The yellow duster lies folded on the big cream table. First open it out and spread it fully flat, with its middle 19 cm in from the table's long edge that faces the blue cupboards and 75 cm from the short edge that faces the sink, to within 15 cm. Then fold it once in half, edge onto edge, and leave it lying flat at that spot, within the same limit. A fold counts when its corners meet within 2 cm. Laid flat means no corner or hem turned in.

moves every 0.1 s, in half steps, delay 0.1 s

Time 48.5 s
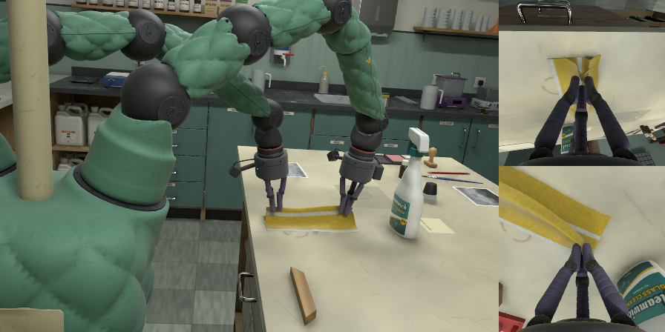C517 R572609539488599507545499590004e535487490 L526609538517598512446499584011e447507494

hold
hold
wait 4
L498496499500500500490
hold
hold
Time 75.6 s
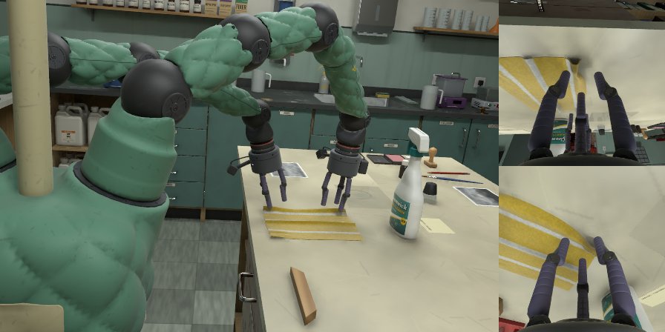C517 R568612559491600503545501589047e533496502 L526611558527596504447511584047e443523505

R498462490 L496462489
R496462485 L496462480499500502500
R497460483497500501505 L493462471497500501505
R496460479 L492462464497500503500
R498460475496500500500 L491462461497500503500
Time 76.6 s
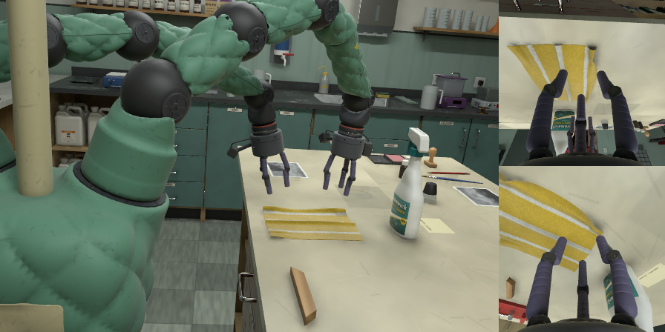C517 R568599554492600501545503589053e531485497 L525599549524597501447512584053e442507502

L497496497
hold
R497496497501500498496 L497496497500500500505
R497496497 L497496497500500500497
hold
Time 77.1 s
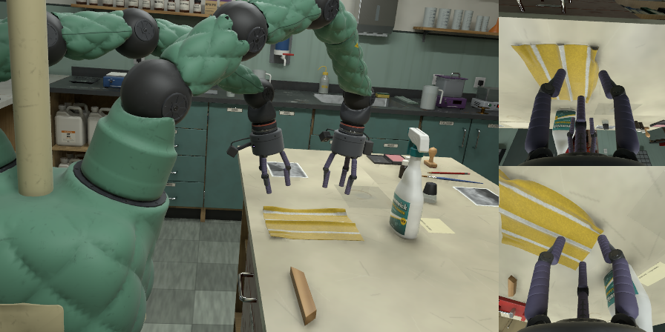C517 R568598553492600500545504589058e531485497 L525599549525597501447513584058e442507502

R498496499500500500500
L497496497500500500507
hold
R497496497
hold
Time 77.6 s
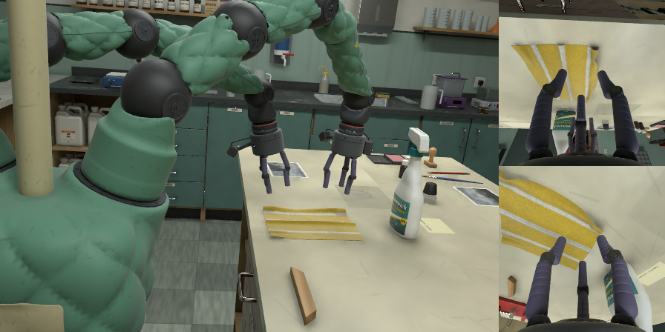C517 R568598554492600500545504589055e531485497 L525598549524597501447513584055e442507502

hold
R499504497500500500503 L498504499502500501503
R503514497500500500494 L500514500502500501494
R505526498 L503526499
R506534496500500500489 L504532500500500500488
R507538494 L504538500
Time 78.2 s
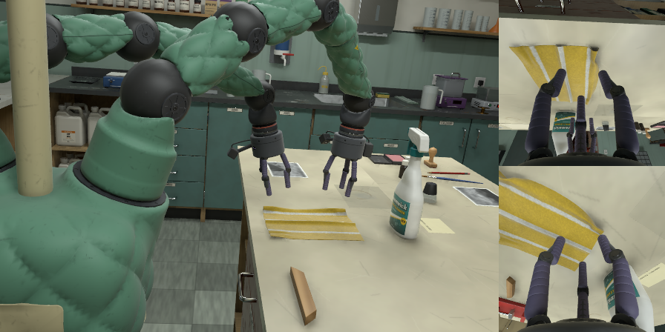C517 R569601554492600500545504589058e532488498 L526601549524597501447512584048e443511502

R507542494500500500484 L504540502
R506540496 L503542499501500498497
R503540497 L503540499501500498494
R501534498 L503536499
R501528498 L500528500
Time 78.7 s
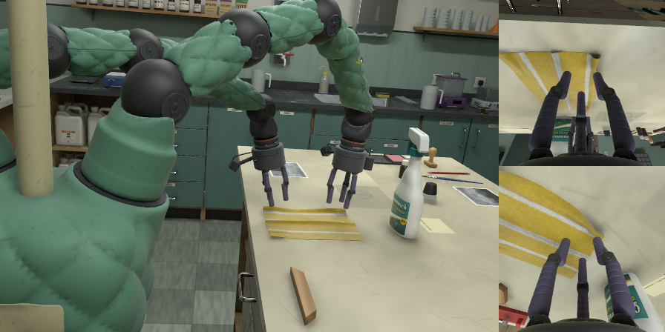C517 R571610553491600500545504589042e534494500 L527610550524597501447512584040e445519503

R500520496 L497520497
R499514493501500498503 L494512493
R497508492501500498503 L495508491
R496506489501500498503 L496506489
R496506489500500500503 L498504490
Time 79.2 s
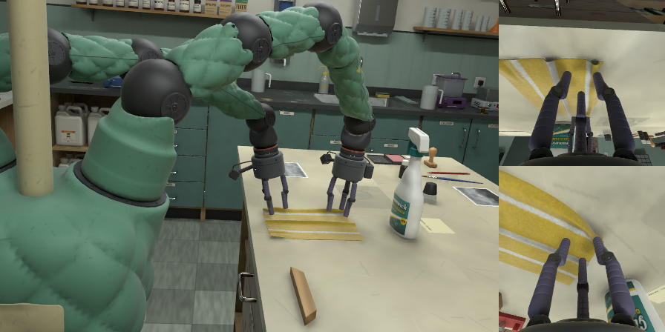C517 R571615553492600500545504589042e534497500 L527614549524597501447513584040e445522503

R497508488500500500503 L498506490
R499508488500500500503 L500506491
R498506490500500500503 L500506491
R499504493500500500494 L500504491
R500504496 L499504493
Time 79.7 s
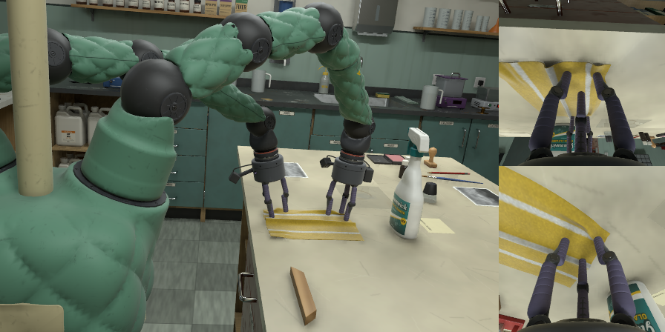C517 R571617551492600500545504589045e535497500 L528616548524597501447512584040e446523502

R499504497 L496504494
R499504497
L495504496
hold
hold
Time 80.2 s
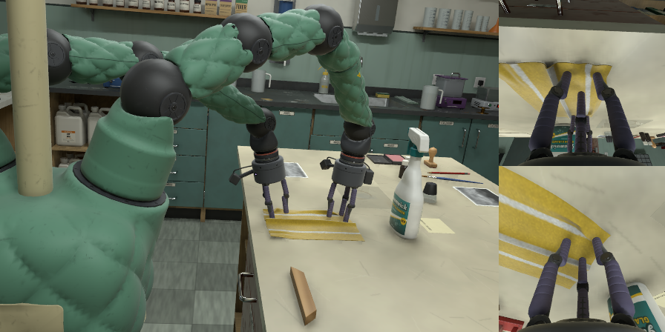C517 R571618551492600500545503589039e535498500 L528617548525597501447512584040e446523502

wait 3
R496500498500500500504 L495502496
R495500502500500500508 L495502498500500500504
R495498506 L495500502
R494498508499500502512 L496500505
R493498510 L497500507
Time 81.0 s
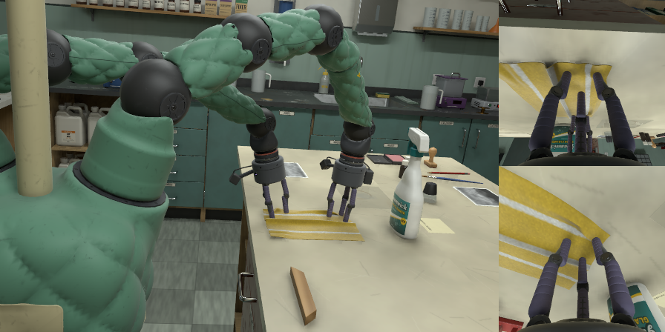C517 R571618551492600501545503589045e535498501 L528617548524597501447512584044e446524502

R492498512500500500503 L497500507
R492498512 L497500507
R493498515 L495498506
R494498513 L492500507
R495498511 L492500507
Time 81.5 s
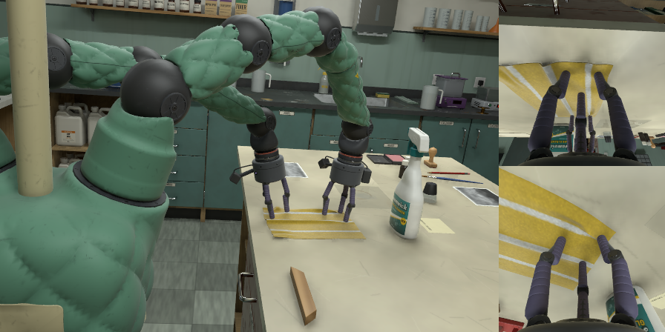C517 R570618554492600501545503589056e534499502 L528617550524597501447513584044e446526503

R497498507 L493498506
R496500505 L494498504
L495498502
hold
hold
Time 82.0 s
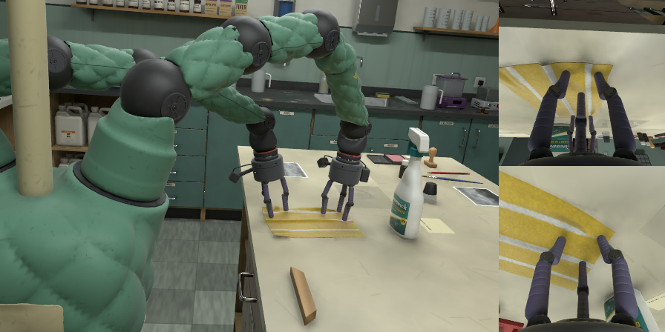C517 R570618556492600501545503589056e534500503 L527617552524597501447513584044e445527503

hold
R496494498
R496488498
R495484502
R496484505500500500503
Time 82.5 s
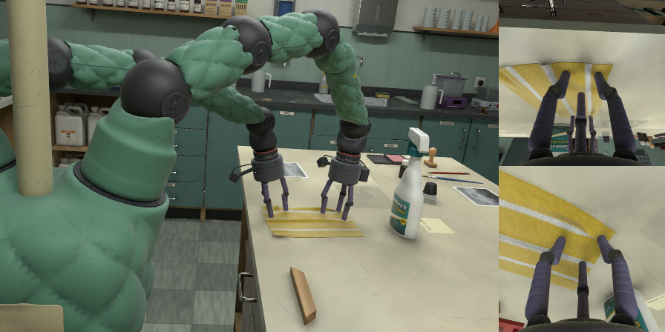C517 R569617556492600500545503589056e534499503 L527617552524597501447513584044e445527503

R493490510
R493498515
R495502511
R498504505
R497504501
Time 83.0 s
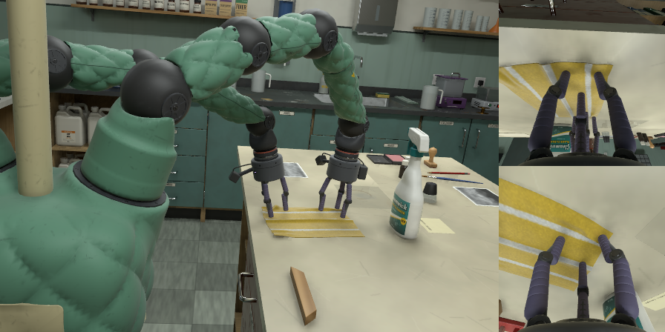C517 R569617559492600500545503589059e533500504 L527617552524597501447513584044e445527503

hold
R496502498
R496498498500500500505
R496498500
R494498504500500500510
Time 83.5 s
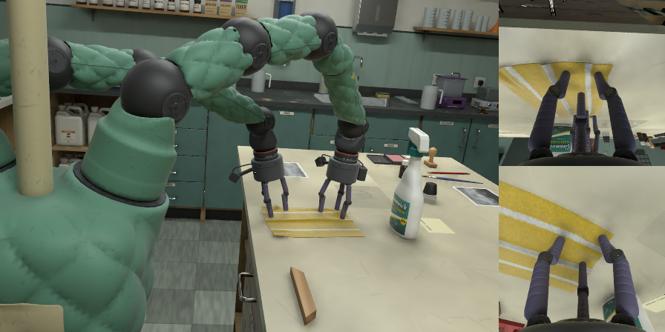C517 R569618559492600500545503589059e533501504 L527617552524597501447512584044e445527503

R493500506
R494500504500500500503
R494498504
R494498504500500500505
R494498504
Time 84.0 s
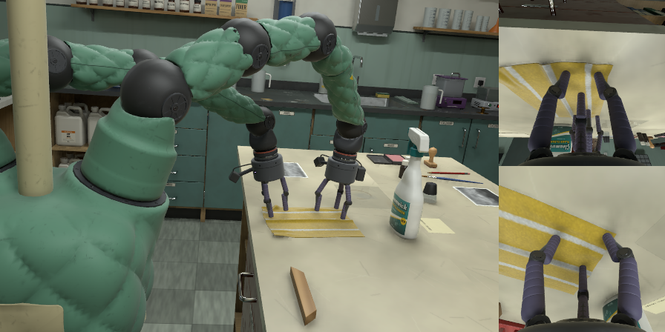C517 R568619560492600500545503589079e533502505 L527617552524597501447512584044e445527503

R494496504
hold
hold
hold
R497490497 L497490497
R497482497 L497482497
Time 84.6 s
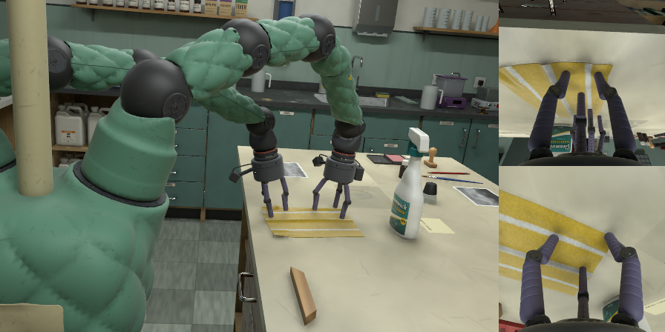C517 R567619561492600500545504589078e533502506 L527617552524597501447512584044e445527503

R499474497 L497474497
R499468497500500500495 L496466494500500500505
R499462488 L495462487
R501456478500500500488 L495460478
R502448466 L492456468501500503500
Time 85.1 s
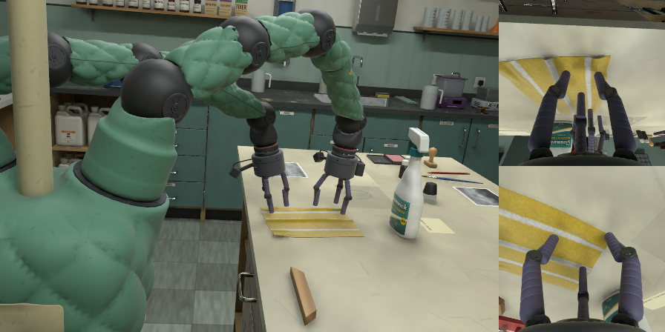C517 R567614560492600500545504589078e532497504 L527612551524597501447513584044e445521503

R503442460500500500483 L491448461501500503504
R502434457 L490440458500500504500
R501432459500500500497 L488438458
R502436461 L489442462498500504500
R503446469 L491450467
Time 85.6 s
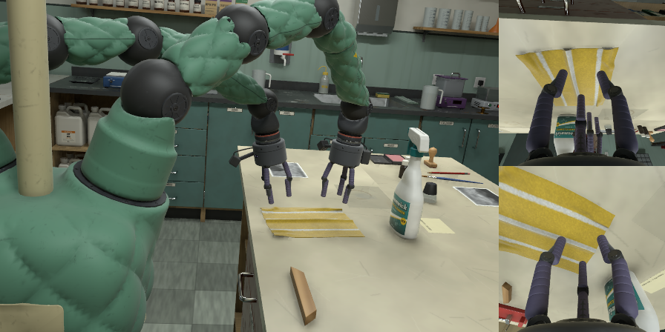C517 R568602553492600500545503589055e531486497 L526602544522597501446511584053e444507500

R502464477 L494466475
R501480487 L495480487499500502505
L496492494
hold
hold
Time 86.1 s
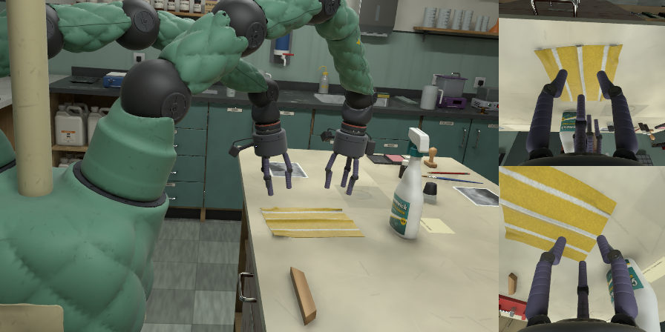C517 R569597550492600500545503589055e531483495 L526597541521598501446511584053e443503499

L497496497500500500504
L497496497500500500497
hold
hold
L496496498500500500507
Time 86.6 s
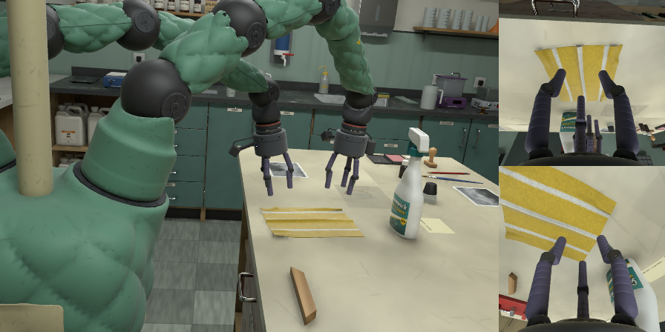C517 R569597550492600500545503589055e531483495 L526597541521598500446511584055e443503499

hold
hold
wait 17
R498508495500498500497 L502508496501498498497
R499524493499496502492 L504522495501496498492
R500542489501492503500 L510540493502492496500
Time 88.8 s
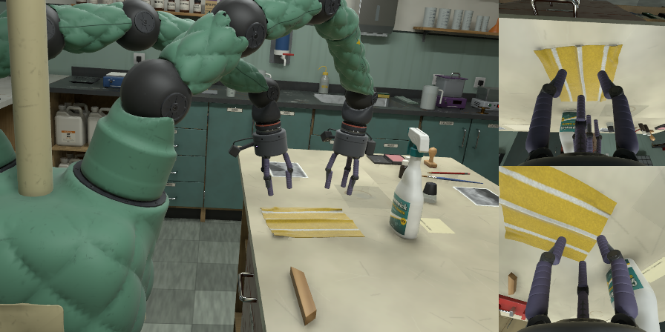C517 R569599549492600500544504590052e531484495 L526598541521598501446511583051e444504499

R501554487500490504490 L511548494502490496491
R502558486501490503500 L512556492502490496500
R502556486501490503500 L509558489502490496500
R501552487499490502497 L509552491502490496497
R502544490499492502500 L506544492500492496500
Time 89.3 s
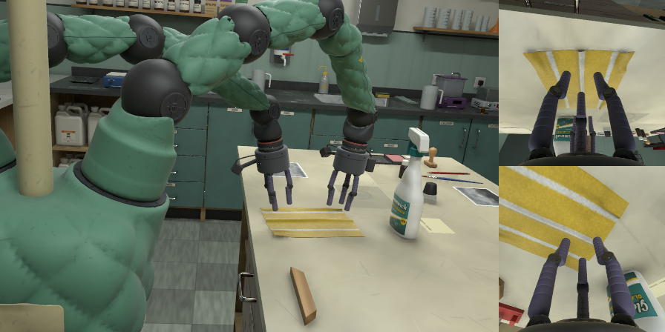C517 R570610547489599499538505593038e534492497 L529610540523597503440512579039e446511498

R501534492499494502500 L504532495
R502522496 L500522496
R499514497 L498514499
R496510498 L496512498
R495510498 L496510498
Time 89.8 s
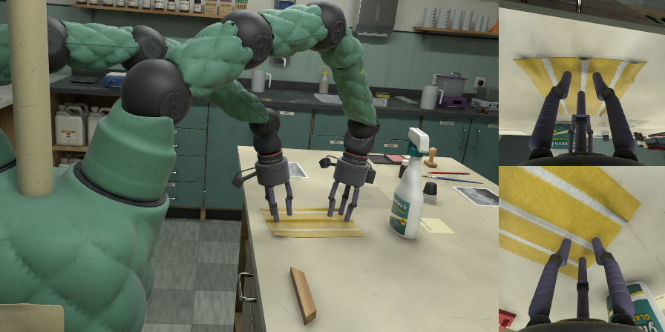C517 R570616547488599499535506593039e536496498 L530615539524597503439513578039e447516498

R495510498 L497510497
R496506498
hold
hold
hold
hold
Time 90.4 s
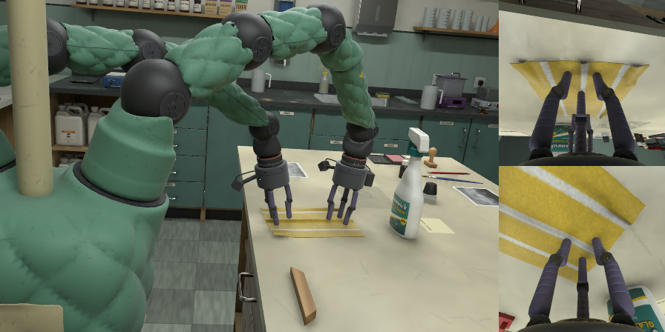C517 R570618547488599499535506593039e536497498 L530617539524597503439513578039e447517498

R499498497500500500496 L495500496500500500496
R499498497500500500490 L495502496500500500490
R501498498
R501498498500500500490 L494502495500500500490
R503498497 L493502497500500500496
R503498497500500500495 L493502497500500500492
R503498497 L493502497
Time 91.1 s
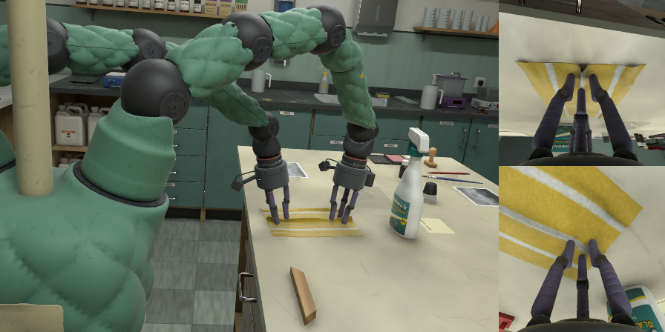C517 R571618547488599499535506593022e536498498 L529617539524597503439513578023e447517498

R503500499501500498497 L494500495500500500497
R503500499 L494502495
R502500501500500500496 L494502495500500500495
R501500498500500500500 L494502495
R501498498500500500497 L493500497500500500497
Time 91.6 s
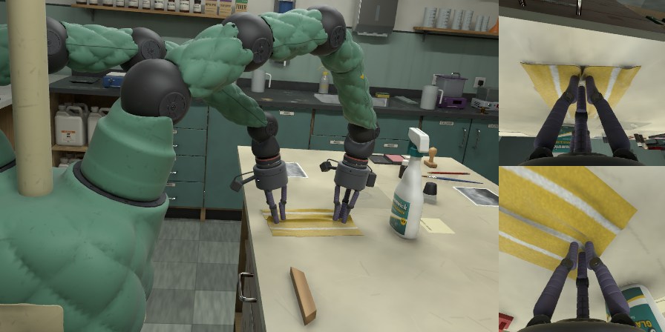C517 R571618547489599499535505593012e536499499 L529617539524597503439513578012e447516498

R501500498 L493502497
R501498498
hold
R501498498500500500495 L495502496500500500495
L495500496
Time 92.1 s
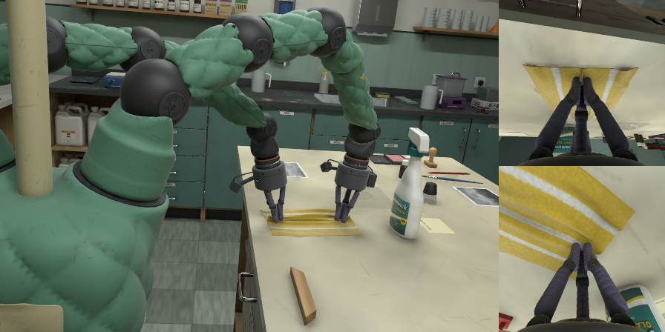C517 R572618547488599499535505593005e536499499 L528618539525597503439513578005e446516499

R501496498 L495500498
L495500498
hold
hold
L495498496
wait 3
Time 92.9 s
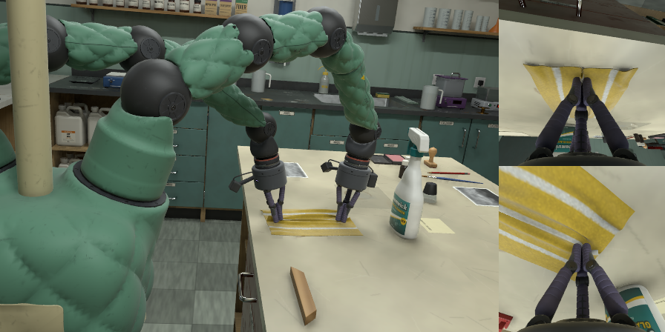C517 R572618547488599498535506593003e536499499 L528617539525597503439513578004e446515499

hold
hold
hold
hold
hold
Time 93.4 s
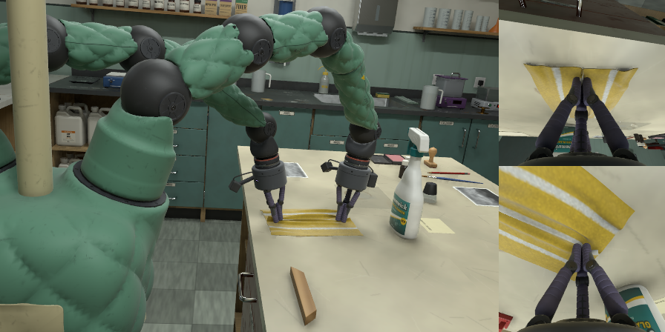C517 R572618547488599498535506593003e536499499 L528617539525597503439513578005e446515499

hold
hold
hold
hold
hold
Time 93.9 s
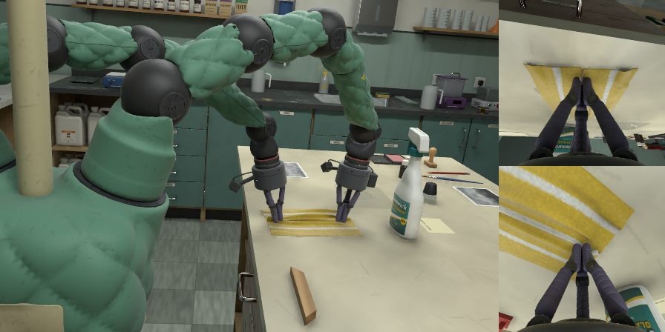C517 R572618547488599498535506593003e536499499 L528617539525597503439513578004e446515499

hold
hold
hold
hold
hold
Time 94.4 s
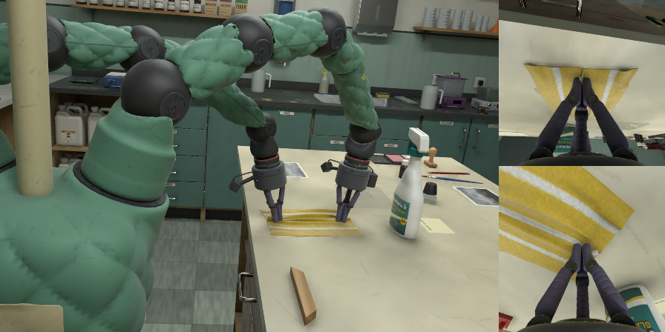C517 R572618547488599498535506593003e536499499 L528617539525597503439513578003e446515499

hold
hold
hold
hold
hold
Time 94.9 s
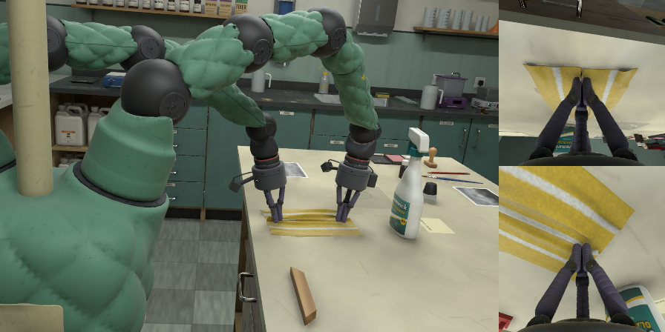C517 R572618547488599498535506593003e536499499 L528617539525597503439513578005e446515499

hold
hold
hold
hold
hold
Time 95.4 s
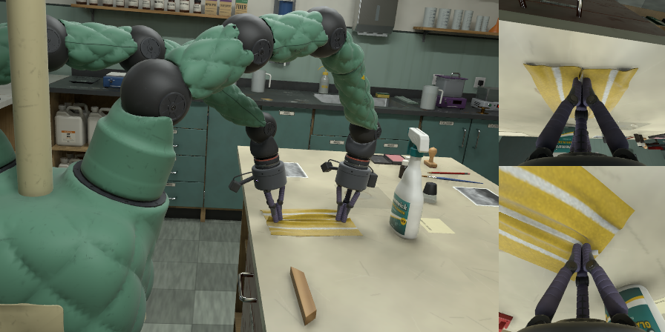C517 R572618547488599498535506593003e536499499 L528617539525597503439513578004e446515499

hold
hold
hold
hold
hold
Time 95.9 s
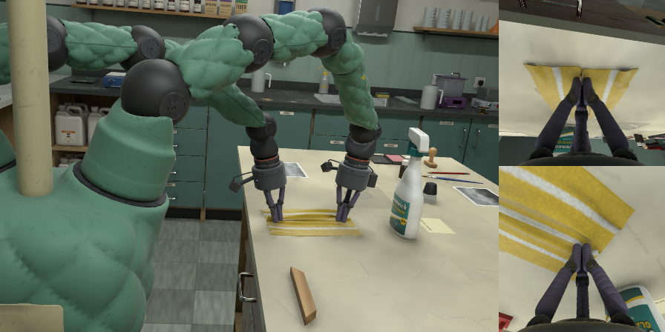C517 R572618547488599498535506593003e536499499 L528617539525597503439513578004e446515499

hold
hold
hold
hold
hold
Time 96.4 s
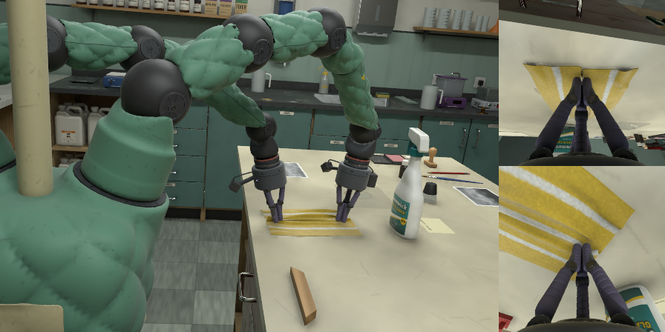C517 R572618547488599498535506593003e536499499 L528617539525597503439513578003e446515499

hold
hold
hold
hold
hold
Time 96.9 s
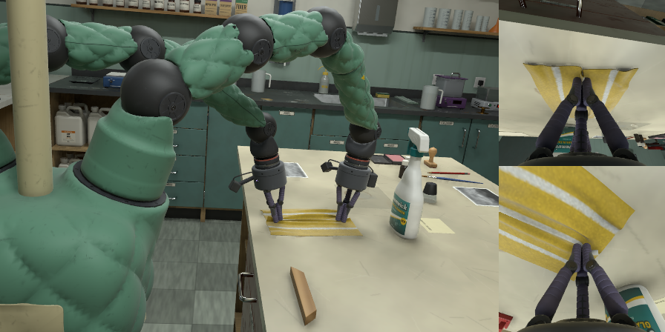C517 R572618547488599498535506593003e536499499 L528617539525597503439513578003e446515499

hold
hold
hold
hold
hold
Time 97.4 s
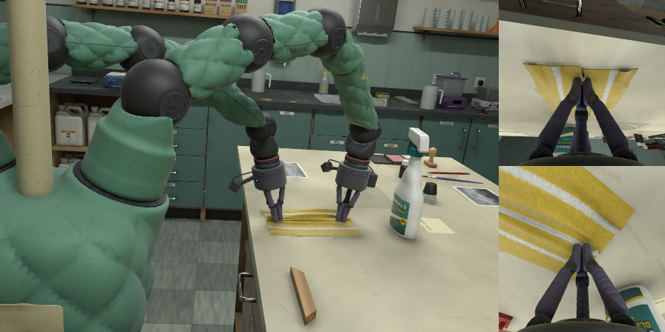C517 R572618547488599498535506593003e536499499 L528617539525597503439513578004e446515499

hold
hold
hold
hold
hold
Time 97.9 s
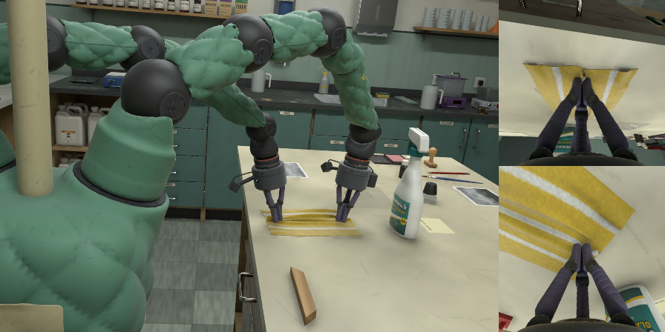C517 R572618547488599498535506593003e536499499 L528617539525597503439513578004e446515499

hold
hold
hold
hold
hold
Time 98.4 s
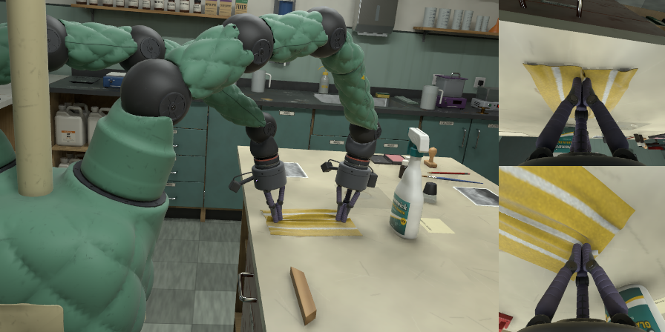C517 R572618547488599498535506593003e536499499 L528617539525597503439513578003e446515499

hold
hold
hold
hold
hold
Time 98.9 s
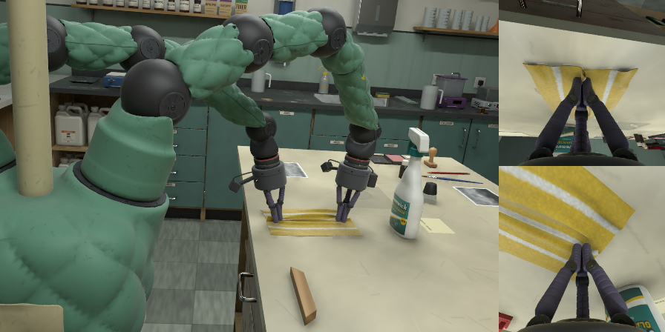C517 R572618547488599498535506593003e536499499 L528617539525597503439513578004e446515499

hold
hold
hold
hold
hold
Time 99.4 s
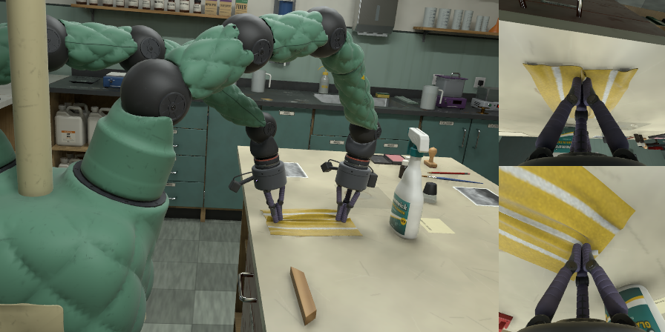C517 R572618547488599498535506593003e536499499 L528617539525597503439513578004e446515499

hold
hold
hold
hold
hold
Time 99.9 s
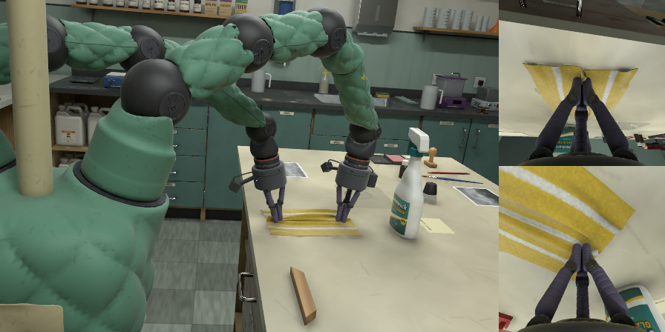C517 R572618547488599498535506593003e536499499 L528617539525597503439513578004e446515499

hold
hold
hold
hold
hold
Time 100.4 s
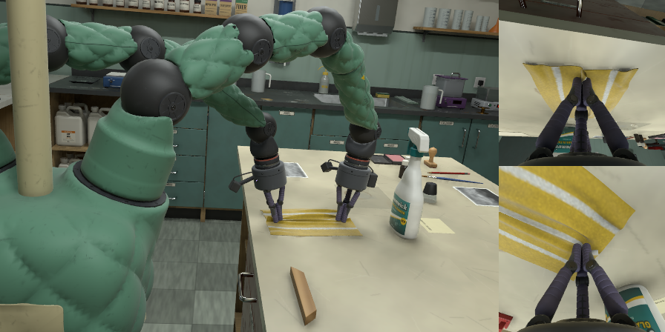C517 R572618547488599498535506593003e536499499 L528618539525597503439513578004e446515499

hold
hold
hold
hold
hold
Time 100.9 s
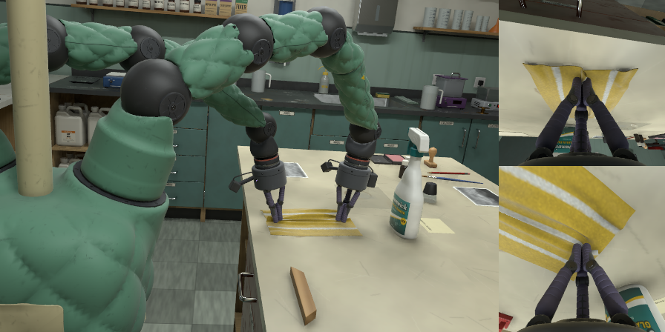C517 R572618547488599498535506593003e536499499 L528618539525597503439513578004e446515499

hold
hold
hold
hold
hold
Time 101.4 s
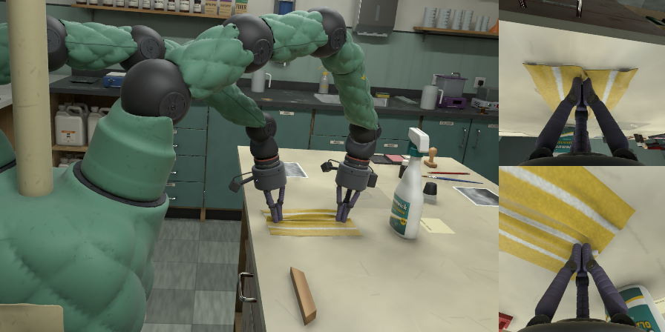C517 R572618547488599498535506593003e536499499 L528618539525597503439513578004e446515499

hold
hold
hold
hold
hold
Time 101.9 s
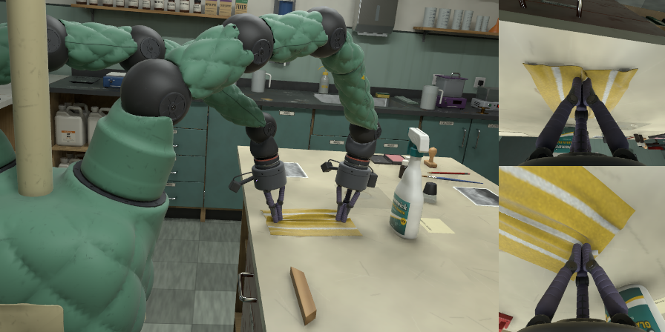C517 R572618547488599498535506593003e536499499 L528618539525597503439513578004e446515499

hold
hold
hold
hold
hold
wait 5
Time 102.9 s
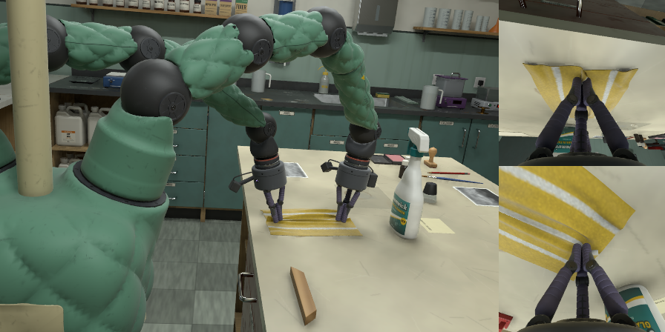C517 R572618547488599498535506593003e536499499 L528618539525597503439513578004e446515499

hold
hold
hold
hold
hold
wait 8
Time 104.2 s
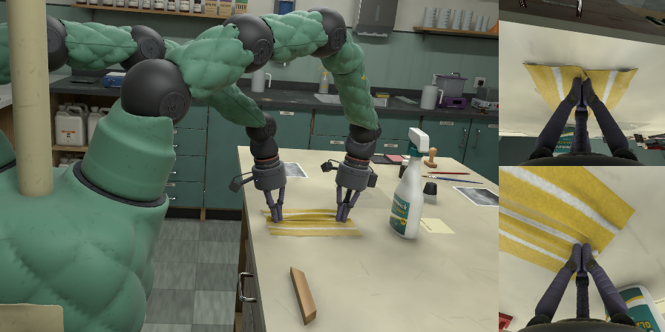C517 R572618547488599498535506593003e536499499 L528618539525597503439513578004e446515499

hold
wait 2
R499492497 L499494497
R499486497 L499490497
R497480497 L498482495
R497474497 L498476495
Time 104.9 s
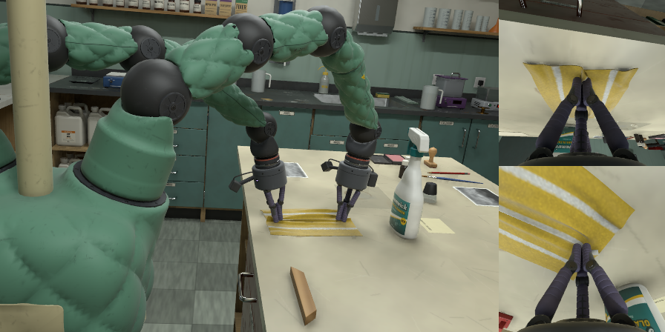C517 R572617547488599498535506593003e536498498 L528617539524597503439513578004e446515498

R498470495 L495470496
R500470496 L497470497
R500474496 L497472497
R498480495 L498478495
hold
